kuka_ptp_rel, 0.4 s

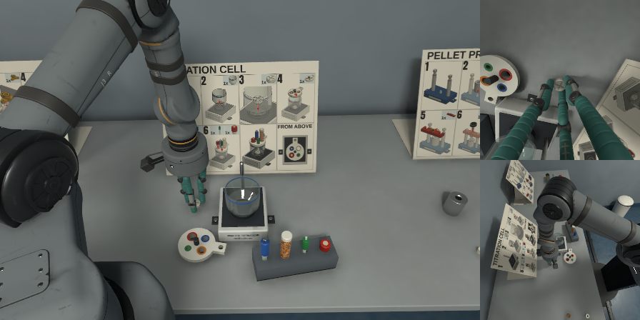R joints -24 46 62 112 -2 7 7, 508 -57 16, 0 0 -100, 50 86 0, 26. Torso joints 907. Base. Camera -68 -196 702, 73 2 -69, 0 -100 -3

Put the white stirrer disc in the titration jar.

PTP_REL {A1 -0.01, A2 0.06, A3 -1.19, A4 0.73, A5 -0.12, A6 0.52, A7 -0.18}
GRIP(17.9)
